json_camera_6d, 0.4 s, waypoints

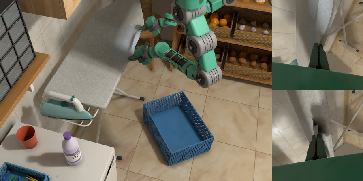R 19 -401 2090, -81 16 56, 50 67 54, 2. L -50 -190 1929, -81 16 56, 50 68 54, 2. Base. Camera 2218, 0 -65 -76
{"right": {"position": [0.019, -0.401, 2.090], "rotation": [0.292, -0.724, 0.625, 0.504, 0.672, 0.543], "gripper": 0.002}, "left": {"position": [-0.050, -0.190, 1.929], "rotation": [0.294, -0.720, 0.628, 0.504, 0.675, 0.538], "gripper": 0.002}, "base": [0.000, 0.000, 0.000]}

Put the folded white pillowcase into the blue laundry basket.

{"right": {"position": [0.024, -0.430, 2.052], "rotation": [0.297, -0.722, 0.625, 0.818, 0.530, 0.223], "gripper": 0.001}, "left": {"position": [-0.053, -0.232, 1.884], "rotation": [0.292, -0.718, 0.632, 0.818, 0.530, 0.224], "gripper": 0.000}, "base": [0.000, 0.000, 0.000]}
